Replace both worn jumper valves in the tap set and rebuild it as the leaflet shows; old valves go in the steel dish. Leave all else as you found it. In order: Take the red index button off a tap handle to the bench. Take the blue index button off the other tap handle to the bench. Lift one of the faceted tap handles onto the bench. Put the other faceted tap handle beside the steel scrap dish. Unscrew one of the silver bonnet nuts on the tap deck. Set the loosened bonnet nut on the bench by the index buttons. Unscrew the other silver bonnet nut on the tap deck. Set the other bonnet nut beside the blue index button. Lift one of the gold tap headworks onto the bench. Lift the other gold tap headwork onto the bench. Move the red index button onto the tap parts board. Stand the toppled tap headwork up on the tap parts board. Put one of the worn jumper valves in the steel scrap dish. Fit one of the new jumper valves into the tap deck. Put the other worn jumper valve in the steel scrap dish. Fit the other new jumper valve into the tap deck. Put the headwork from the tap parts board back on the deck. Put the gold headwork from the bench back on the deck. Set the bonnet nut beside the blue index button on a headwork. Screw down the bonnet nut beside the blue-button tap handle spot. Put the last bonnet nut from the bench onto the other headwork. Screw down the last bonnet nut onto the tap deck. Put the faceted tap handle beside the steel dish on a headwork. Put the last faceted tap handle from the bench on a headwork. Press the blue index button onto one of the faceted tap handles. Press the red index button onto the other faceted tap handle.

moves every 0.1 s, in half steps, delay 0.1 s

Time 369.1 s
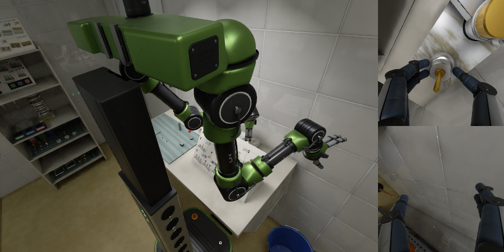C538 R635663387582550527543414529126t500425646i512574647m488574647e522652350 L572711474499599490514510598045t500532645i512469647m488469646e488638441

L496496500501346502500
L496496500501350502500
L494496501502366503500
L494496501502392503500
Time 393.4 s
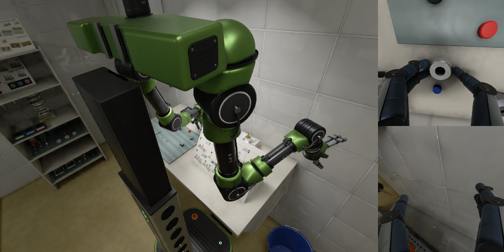C538 R635663387582550527543414529126t500425646i512574647m488574647e522652350 L496731528505600493438509578043t500530645i512471646m488471646e456648451

Lt500496500i500505500m500504500
Lt500496500i500504500m500504500
Lt500501500i500499500m500504500
Lt500498500i500502500m500501500
Lt500491497i500507498m500506498
Lt500485495i500511497m500509497
Lt500489497i500508498m500507498
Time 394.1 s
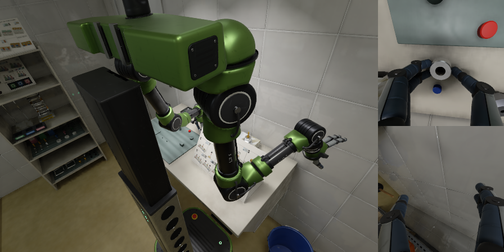C538 R635663387582550527543414529126t500425646i512574647m488574647e522652350 L496731528505600493438509578036t500527645i512474647m488475646e456648451

Lt500489497i500509498m500508498
L500490500t500490498
L502474499
L511450496t500489497
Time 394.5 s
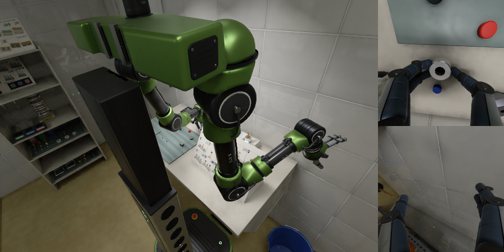C538 R635663387582550527543414529126t500425646i512574647m488574647e522652350 L496731528505600493438509578034t500526645i512475646m488475646e456648451

L528422488
L546402479i500510498m500509498
L565394473t500487496i500511497m500510497
L580394466t500485495i500513496m500512497
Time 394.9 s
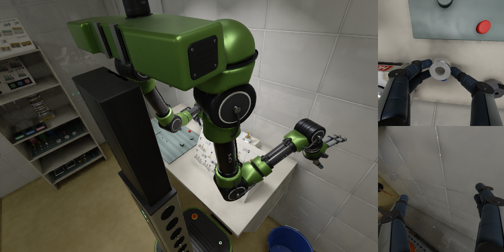C538 R635663387582550527543414529126t500425646i512574647m488574647e522652350 L500720527505600493438509578033t500526645i512475647m488475646e455648449

L590396463499498498500
L596400461
L600406461499496498500
L604414459500496500500
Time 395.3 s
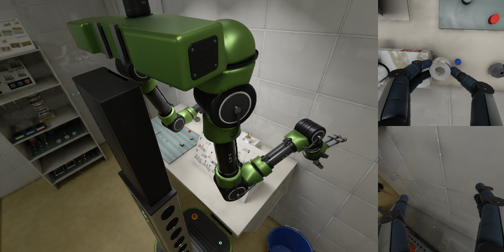C538 R635663387582550527543414529126t500425646i512574647m488574647e522652350 L514704521506600494438509578033t500525644i512475646m488475646e460648449

L610420458500496500500
L601442458500496500500
L586472465500496500500
L560510476499496498500
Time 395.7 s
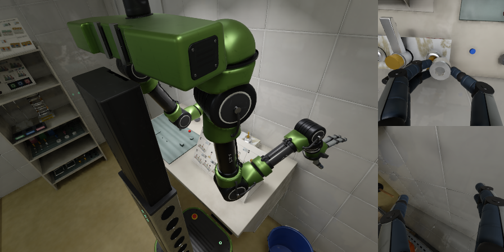C538 R635663387582550527543414529126t500425646i512574647m488574647e522652350 L531693515506600494436508576033t500525644i512475646m488475646e469644452

L534550487
L515570494
L502570496
L499552498500490500500
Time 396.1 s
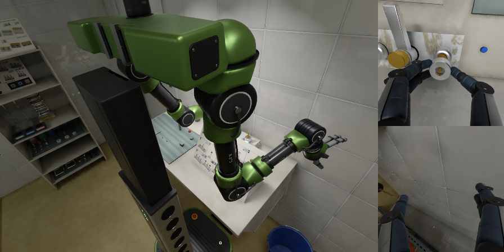C538 R635663387582550527543414529126t500425646i512574647m488574647e522652350 L537700513506600494435509576033t500525644i512475646m488475646e474642453

L496530498500472500500
L496514498500448500500
L496504498500422500500
L497498499500410500500
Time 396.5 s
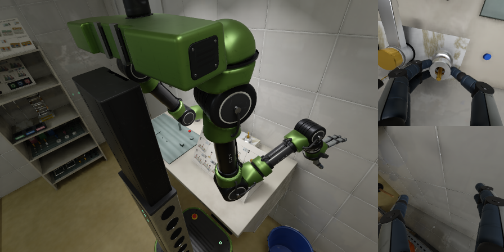C538 R635663387582550527543414529126t500425646i512574647m488574647e521652350 L537705513507600495424509564033t500525644i512475646m488475646e476641454

L497498499500412500500
L496496500500432500500
L495498499498458501500
hold
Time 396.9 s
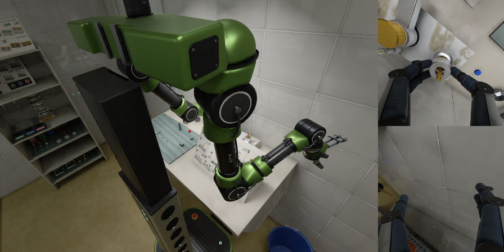C538 R635663387582550527543414529126t500425646i512574647m488574647e521652350 L537705513509600499404509526033t500525644i512475646m488475646e479638457

hold
hold
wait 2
L500502500
L502506499
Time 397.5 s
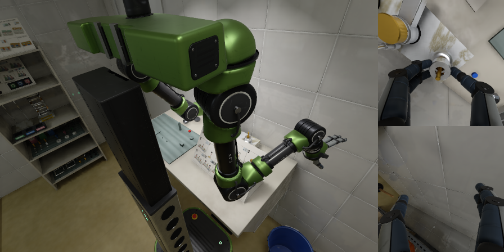C538 R635663387582550527543414529126t500425646i512574647m488574647e521652350 L537705513509600498402509520033t500525644i512475646m488475646e480637459

L502508499
L499510498
L499516498
L499518498
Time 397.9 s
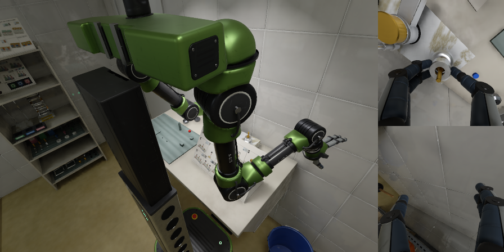C538 R635663387582550527543414529126t500425646i512574647m488574647e521652350 L537707513509600498402509520033t500525644i512475646m488475646e481637459

L499516498
hold
L497502499
hold
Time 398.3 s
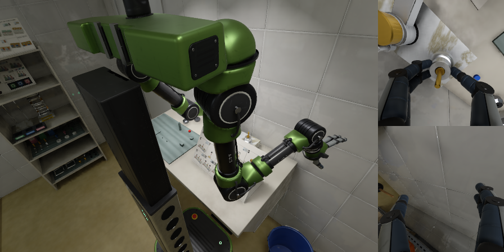C538 R635663387582550527543414529126t500425646i512574647m488574647e521652350 L537710513509600498402509520033t500525644i512475646m488475646e481637459

hold
L500498500502522499500
L500498500502546499500
L500498500502580499500
L500498500500606500500
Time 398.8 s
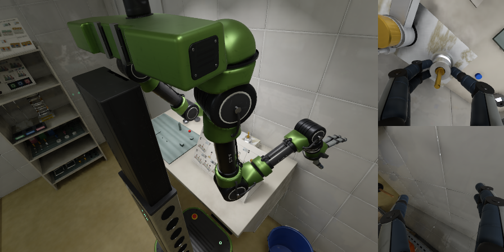C538 R635663387582550527543414529126t500425646i512574647m488574647e521652350 L537710513509600498405509528033t500526645i512476646m488476646e480637458

L501498502500626500500
L501498502503636501500
L501498502503640501500
L500498500503642501500
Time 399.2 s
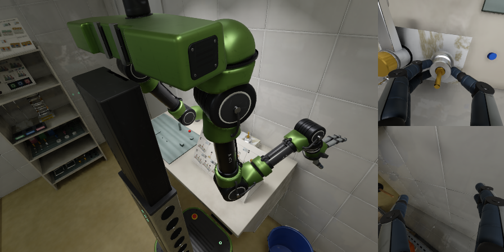C538 R635663387582550527543414529126t500425646i512574647m488574647e521652350 L537710513506600492437510577033t500526644i512476646m488476646e475641454

L502498499502644499500
L502498499503642498500
L500498500503626498500
L500498500503602498500
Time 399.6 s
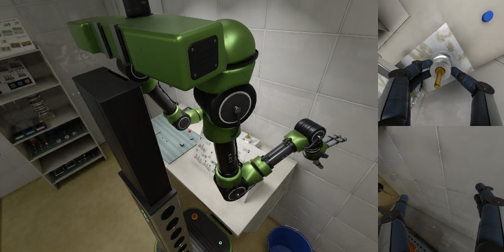C538 R635663387582550527543414529126t500425646i512574647m488574647e522652350 L537710513499599490507510599033t500526644i512476646m488476646e468645449

L500498500503568498500
hold
hold
hold
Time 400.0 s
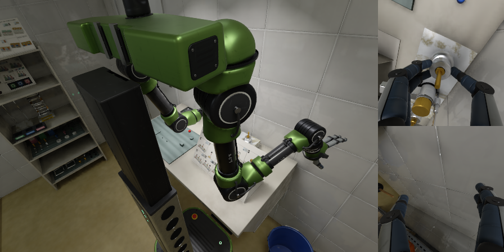C538 R635663387582550527543414529126t500425646i512574647m488574647e522652350 L538710513495600493550508586033t500525644i512475646m488476646e464647448

hold
hold
L498498501500496500500t500489498i500509498m500509498
L498498501500488500500t500496499i500503499m500503499
L498498501500470500500t500501500i500499500m500499500
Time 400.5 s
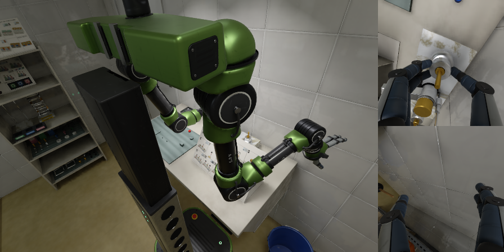C538 R635663387582550527543414529126t500425646i512574647m488574647e522652350 L538710513496600493551508585033t500525644i512475646m488476646e464647448

L498498501500450500500t500502500i500498500m500498500
L496500500499420498500t500504500i500497500m500498500
L496500500499396498500t500504500i500497500m500497500
L496498500500378500500i500497500
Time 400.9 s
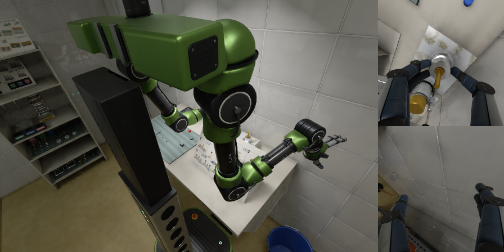C538 R635663387582550527543414529126t500425646i512574647m488574647e522652350 L538710513497600492531509595038t500528645i512472646m488473646e465646448

L496498500500368500500m500497500
L497498499501364502500t500502500i500498500
L497498499501360502500m500498500
L496498500501360502500t500502501
